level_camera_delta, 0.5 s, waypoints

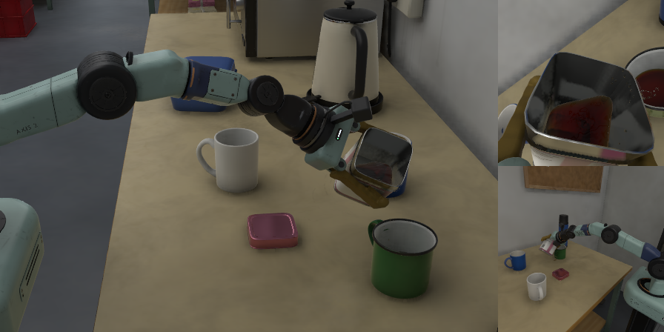R 198 437 828, 83 56 8, -36 63 -69, 82. Camera 570, 0 46 89, 100 0 0

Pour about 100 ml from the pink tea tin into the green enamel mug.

R436494512470516498484
